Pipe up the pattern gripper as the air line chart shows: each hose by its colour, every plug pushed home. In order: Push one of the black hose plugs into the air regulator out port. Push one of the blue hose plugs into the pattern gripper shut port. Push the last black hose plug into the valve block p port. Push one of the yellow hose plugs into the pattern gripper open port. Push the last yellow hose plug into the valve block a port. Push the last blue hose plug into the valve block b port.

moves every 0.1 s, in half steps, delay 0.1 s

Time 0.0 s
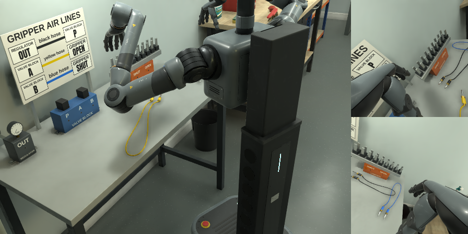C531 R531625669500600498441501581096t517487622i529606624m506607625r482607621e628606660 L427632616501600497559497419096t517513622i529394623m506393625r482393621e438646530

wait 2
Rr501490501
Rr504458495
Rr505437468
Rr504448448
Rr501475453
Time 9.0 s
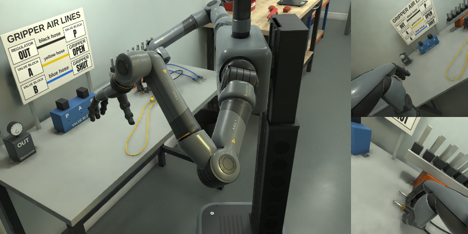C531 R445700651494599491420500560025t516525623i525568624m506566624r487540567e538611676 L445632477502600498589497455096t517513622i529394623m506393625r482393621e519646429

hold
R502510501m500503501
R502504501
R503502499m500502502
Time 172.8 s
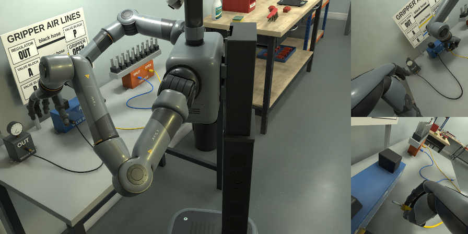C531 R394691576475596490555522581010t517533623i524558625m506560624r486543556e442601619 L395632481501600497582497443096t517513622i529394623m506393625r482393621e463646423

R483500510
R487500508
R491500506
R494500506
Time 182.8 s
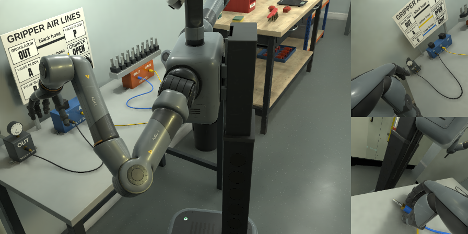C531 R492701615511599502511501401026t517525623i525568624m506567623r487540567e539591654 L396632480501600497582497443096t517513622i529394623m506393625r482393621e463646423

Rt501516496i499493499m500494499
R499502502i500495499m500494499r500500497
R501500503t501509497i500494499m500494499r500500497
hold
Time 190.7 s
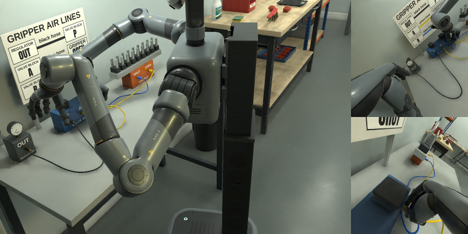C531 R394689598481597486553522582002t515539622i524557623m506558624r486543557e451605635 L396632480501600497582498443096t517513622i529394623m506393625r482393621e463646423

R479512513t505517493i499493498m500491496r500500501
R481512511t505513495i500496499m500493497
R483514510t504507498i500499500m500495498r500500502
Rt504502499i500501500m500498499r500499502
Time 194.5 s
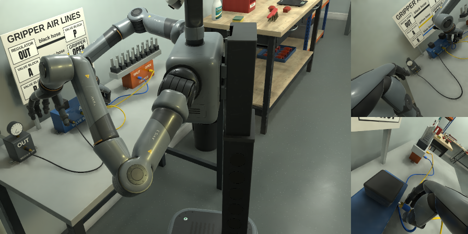C531 R398691596481597487553522582022t517528623i525565625m506566625r487541567e451605635 L395632481501600497582497443096t517513622i529394623m506393625r482393621e463646423

hold
hold
R499496502t500502500i500498500m500497500
R498494503t500504500i500495500m500495500
R497492505t500504500m500495500
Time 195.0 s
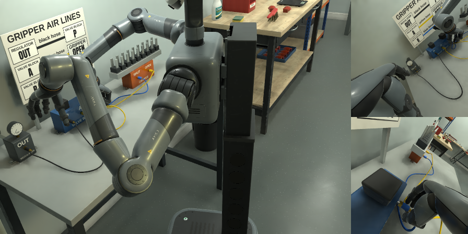C531 R398691596481597487553522582021t517528623i525565625m506566625r487541567e451605635 L395632481501600497582497443096t517513622i529394623m506393625r482393621e463646423

R497494505t500504500i500495500m500495500
Rt500504500i499495500m500495500
R499498502t500499500i499495500m500495500
R493500503i500499500m500494500
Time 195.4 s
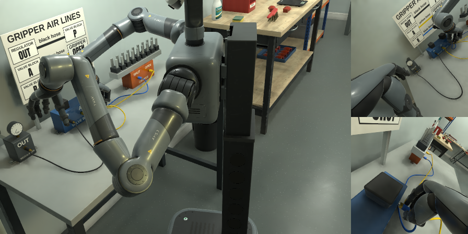C531 R397690596481597487553522582011t516532624i525560625m506558625r487541567e451604635 L395632481501600497582497443096t517513622i529394623m506393625r482393621e463646423

R488500507m500494500
R484500509t501507498i500495498m500497498
R481500511t502520494i499488496m500492495r500500497
R479502510t504531488i499484494m500485491
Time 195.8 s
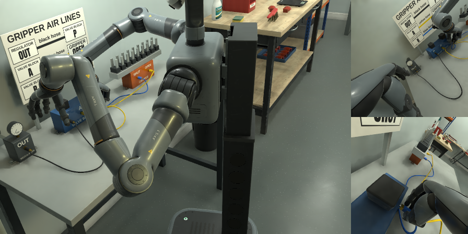C531 R396690598481597487553522582011t516530623i524558625m506557626r487541567e451604635 L396632481501600497582497443096t517513622i529394623m506393625r482393621e463646423

R483502508t506533486i499483493m500483490r500500497
R483502508r500500497
R484508506t507523491i499487495m500486493r500500497
Rt505515494i499493497m500490495r500500497
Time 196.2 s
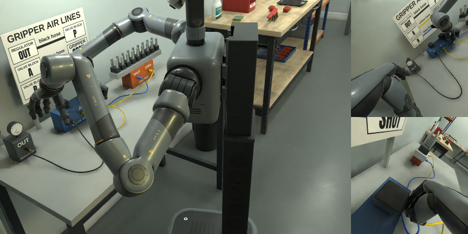C531 R394689599481597487553522582000t514540621i524552623m506555624r487541563e451604635 L396631480501600497582498443096t517513622i529394623m506393625r482393621e463646423

R488512504t504509497i500496498m500492496r500500497
Rt504504498i500498499m500495497r500501498
Rt504499501i500501501m500497499r500501500
hold
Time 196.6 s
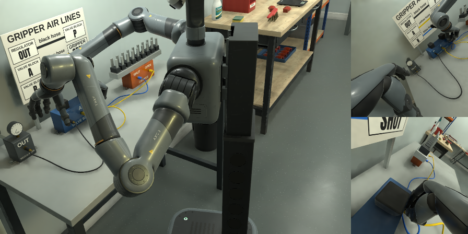C531 R394688599481597486553522582000t514540621i524551623m506555624r487541560e451604635 L396632480501600497582498443096t517513622i529394623m506393625r482393621e463646423

Rt503499501m500497499r500500503
R493512500r500499503
R490512501
R488512504
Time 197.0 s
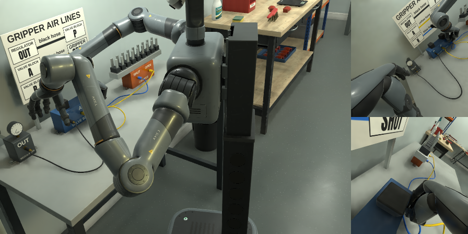C531 R393689600481597487553522582000t515539622i524552624m506555624r487541562e451604635 L396632480501600497582498443096t517513622i529394623m506393625r482393621e463646423

R485512504
R485512504
hold
hold
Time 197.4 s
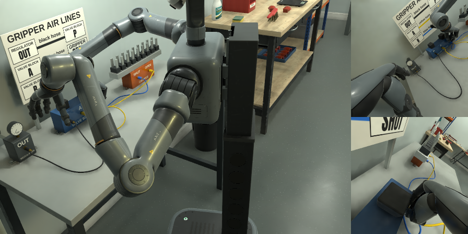C531 R393689600481597487553522582000t515539622i524552624m506556625r487541563e450605634 L396631480501600497582498443096t517513622i529394623m506393625r482393621e463646423

hold
R483512508
R480512508
R479512510
R476512510
hold
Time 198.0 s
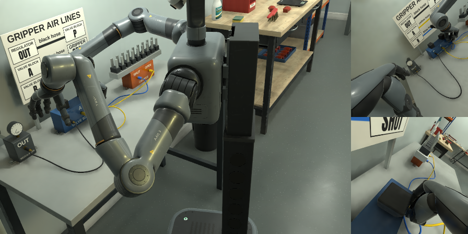C531 R393689600481597487554522582000t515539622i524552624m506556625r487541563e450605634 L397631480501600498582498443096t517513622i529394623m506393625r482393621e463646423

hold
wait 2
R484512506
R492512502
R496514499
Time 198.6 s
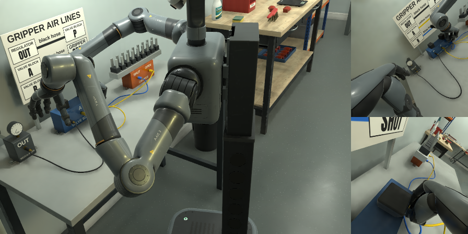C531 R393689600480597487554522581000t515539622i524552624m506556625r487541563e450605634 L397631480501600497582498443096t517513622i529394623m506393625r482393621e463646423

R501512496
hold
hold
hold
hold
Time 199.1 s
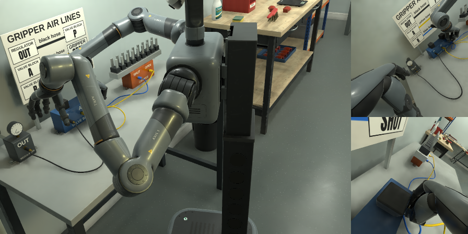C531 R393689600480597487553522582000t516539622i524552624m506556624r487541563e451604635 L396632481501600497582497443096t517513622i529394623m506393625r482393621e463646423

hold
Rt501499500i500501500m500498499r500500501
R498508496t501495501i501506500m500503500r500500502
R502508494t501490502i501512501m500509500r500500503
R504508493t501489502i501513501m500510500r500500503
R511504491t500491501i501511500m500509500
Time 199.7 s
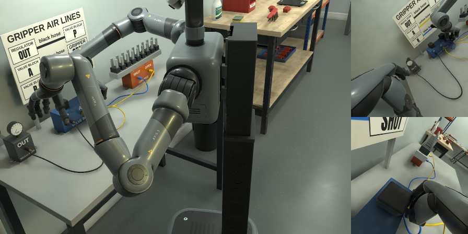C531 R393689599480597487553522582007t517535623i524557624m506559624r487541565e451604635 L396632481501600497582497443096t517513622i529394623m506393625r482393621e463646423

R518500488t500496500i500505500m500504500
R519502486i500501500
R515508488
R509510494 L500500500
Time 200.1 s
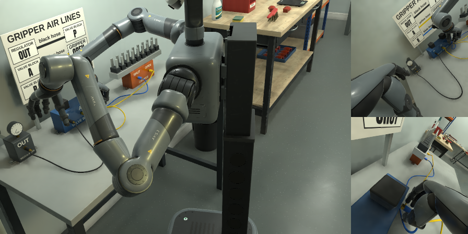C531 R396690597481597487553522582024t517527623i525567625m506567624r487541567e451604635 L396632481501600497582497443096t517513622i529394623m506393625r482393621e463646423

R504510498
R500506500
hold
hold
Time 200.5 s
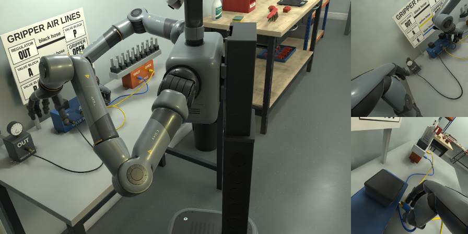C531 R397692596481597487553522582024t517527623i525566625m506567624r487541567e451605635 L395632481502600497582497443096t517513622i529394623m506393625r482393621e463646423

hold
R502498501t500505500i500495500m500496500
R502496501
R502496501i500495500m500495500
R502496501t500504500i500495500m500495500
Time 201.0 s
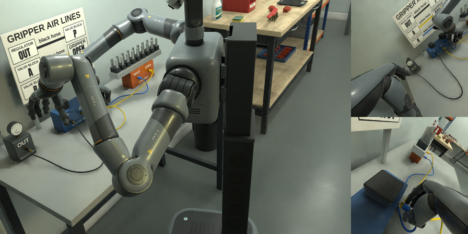C531 R397691596481597487553522582017t517530623i525563625m506564624r487541567e451605635 L395632481501600497582497443096t517513622i529394623m506393625r482393621e463646423

R502498501t500499500i500495500m500495500
Ri499495500m500495500
Ri500500499m500495500
Rm500495500
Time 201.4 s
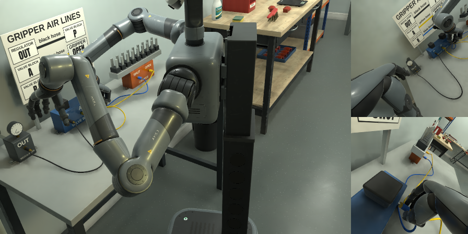C531 R398691596481597487553522582013t517530624i525559625m506558624r487541567e451605635 L395632481501600497582497443096t517513622i529394623m506393625r482393621e463646423

Rm500495500
Rt500502500i500499500m500500499
Rt501512497i500494499m500496497r500500499
Rt502521493i499490497m500492495r500500497
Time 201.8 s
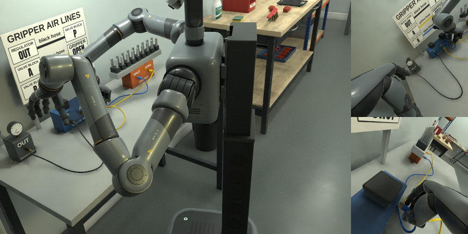C531 R398691596481597487553522582011t517530624i525559624m506555625r487541567e451605635 L395632481501600497582497443096t517513622i529394623m506393625r482393621e463646423

R496500502t503529489i499486495m500487493
R491500506t503528488i499486494m500486493r500500497
R486500510t504529488i499485494r500500497
R482500512t505531486i499484493m500484492r500500497
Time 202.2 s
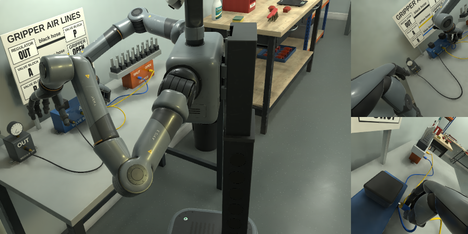C531 R397691596481597486553522582007t516533623i524558624m506555624r487541564e451605635 L396632480501600497582497443096t517513622i529394623m506393625r482393621e463646423

R479500513i499483493r500500497
R478500514501500503500t506532486r500500497
R482502512m500483491
R484500509r500501497
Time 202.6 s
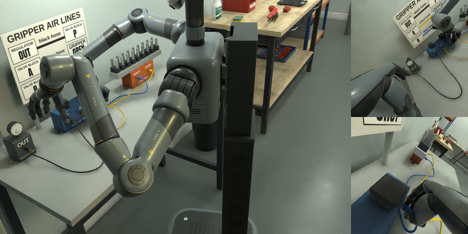C531 R395691598481597486553522582007t515533623i524558624m506555624r487541560e451605635 L396632480501600497582497443096t517513622i529394623m506393625r482393621e463646423

hold
hold
Ri499482493m500483491r500501499
hold
hold
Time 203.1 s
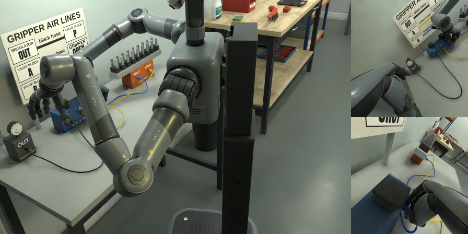C531 R395691598481597486553522582007t515533623i524557625m506555625r486542557e450605635 L396631480501600497582497443096t517513622i529394623m506393625r482393621e463646423

R494502506
R497502501
R500502500
R503502499
hold
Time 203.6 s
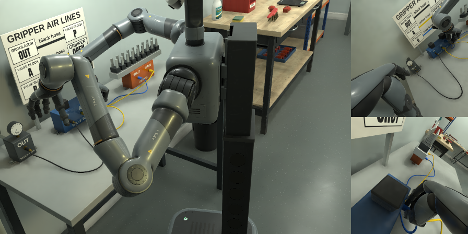C531 R395691598480597487553522582007t516533623i524557625m506554625r486542557e451605635 L395632481501600497582497443096t517513622i529394623m506393625r482393621e463646423

R501502498
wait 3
Rt504530488i499485494m500486492r500500501
Rt503515495i500496498m500498497r500499504
Rt501497500i501509500m500511500r500500507
Rt501490500i501513500m500516500r500498508
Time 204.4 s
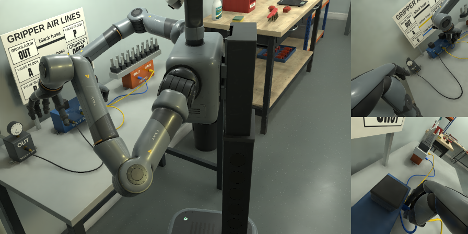C531 R395691598480597487553522582009t516533623i525560625m506557624r487542560e451605635 L395632481501600497582497443096t517513622i529394623m506393625r482393621e463646423

R503500499t500488501i501513500m500516501r500499507
Ri501508500m500508500r500499504
Rt500497500i500502500m500502500
hold
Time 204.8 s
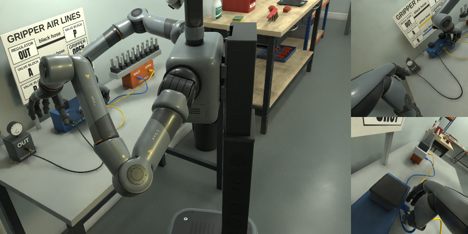C531 R396691597480597487553522582033t517522624i526572625m506571624r487541567e451605635 L395632481501600497582497443096t517513622i529394623m506393625r482393621e463646423

hold
R500500500
R502496501
R504490501
R506482499
R507476497
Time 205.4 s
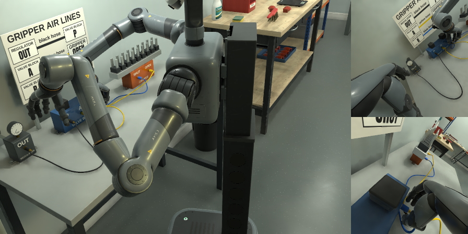C531 R396690598480597487553522582032t517523623i526571625m506571625r487541567e451605635 L395632481501600497582497443096t517513622i529394623m506393625r482393621e463646423

R518470491
R539468478
R557462466
R567456461
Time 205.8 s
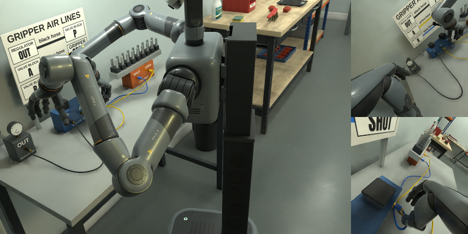C531 R400684595480597487553522582032t517523623i526571625m506571625r487541567e453601637 L395632481502600497582497443096t517513622i529394623m506393625r482393621e463646423

R570448458e514466505
R570442458
R566436460
R562432462
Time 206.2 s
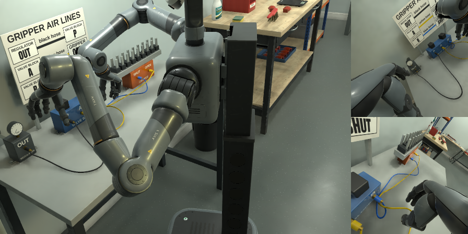C531 R415673586480597487552522582032t517523623i526571625m506571625r487541567e457594639 L395632481502600497582497443096t517513622i529394623m506393625r482393621e463646423

R557430466
R551434471
R543442476
R532454481
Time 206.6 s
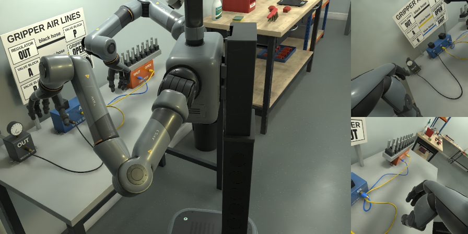C531 R427658579480597487552522582032t517523623i526571625m506571625r487541567e459588639 L395632481502600497582497443096t517513622i529394623m506393625r482393621e463646423

R518472488
R508488496
hold
hold
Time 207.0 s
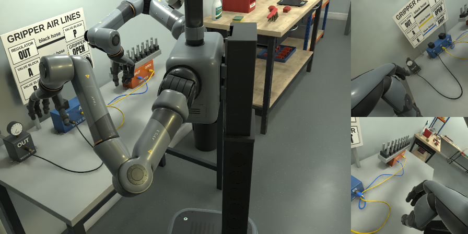C531 R432651576480597487553522582032t517523623i526571625m506571625r487541567e460585639 L395632481501600497582497443096t517513622i529394623m506393625r482393621e463646423

hold
hold
hold
hold
